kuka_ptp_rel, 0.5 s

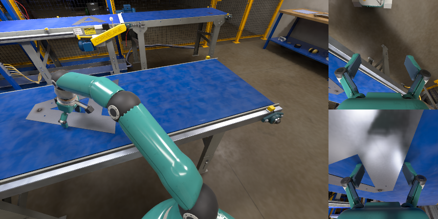R joints 2 48 49 -13 63 -20, 696 -258 8, 33 11 -94, -31 95 0, 86. L joints -24 14 85 -18 89 25, 431 149 157, 0 0 -100, 0 100 0, 96. Torso joints 430. Head -62 45. Camera 99 -72 510, 33 -62 -71, -88 -47 0

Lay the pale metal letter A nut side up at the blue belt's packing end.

R: PTP_REL {A1 -0.22, A2 -6.20, A3 11.34, A4 -0.01, A5 -4.88, A6 -0.66}
R: GRIP(76.4)
L: PTP_REL {A1 -0.10, A2 -0.49, A3 0.46, A4 -0.01, A5 -0.08, A6 0.09}
